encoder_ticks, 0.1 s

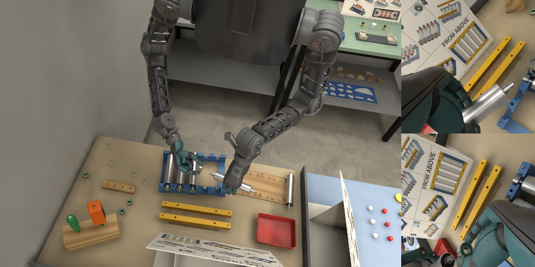R joints -25 25 -24 105 69 -29 64, 322 -39 167, 13 99 -5, 60 -11 -79, 11, tips 15 29 124, 15 64 125, 6 45 62, -11 42 56. L joints -13 11 -28 116 -3 -81 21, 340 95 168, -29 3 -96, -94 16 29, 26, tips 16 -26 124, 20 -67 125, 4 -67 125, -12 -66 122. Torso joints 659. Base. Camera 981 114 1211, -61 -15 -78, -30 95 6
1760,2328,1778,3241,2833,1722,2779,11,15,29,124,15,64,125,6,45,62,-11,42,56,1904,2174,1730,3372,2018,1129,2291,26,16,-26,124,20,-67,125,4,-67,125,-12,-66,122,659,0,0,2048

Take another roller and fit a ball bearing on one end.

1767,2314,1769,3231,2833,1728,2774,0,16,40,121,17,54,122,6,45,63,-10,42,56,1903,2175,1731,3373,2019,1130,2289,11,14,-48,117,20,-56,122,5,-60,122,-12,-63,121,660,0,0,2048
